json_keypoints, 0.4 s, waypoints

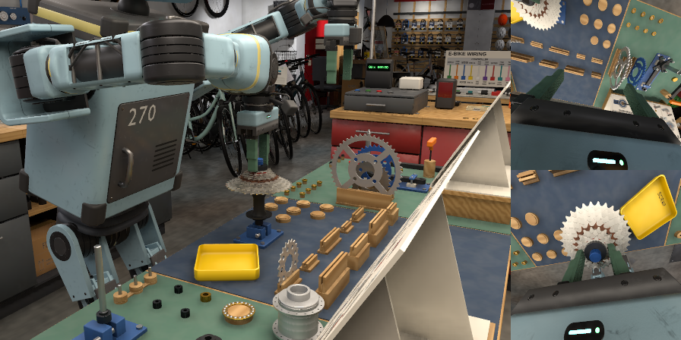R 351 27 179, -1 0 -100, 0 -100 0, 43. L 464 238 358, 0 0 -100, 0 100 0, 110. Camera 833 -931 451, -44 86 -26, 89 45 0
{"right": {"points": [352.1, 27.1, 299.5, 351.4, 58.6, 179.5, 351.5, -4.0, 179.4]}, "left": {"points": [463.7, 237.7, 478.4, 463.7, 302.7, 358.4, 463.7, 172.7, 358.4]}}

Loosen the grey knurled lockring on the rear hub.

{"right": {"points": [352.4, 27.2, 297.4, 351.7, 58.7, 177.5, 351.8, -3.9, 177.4]}}
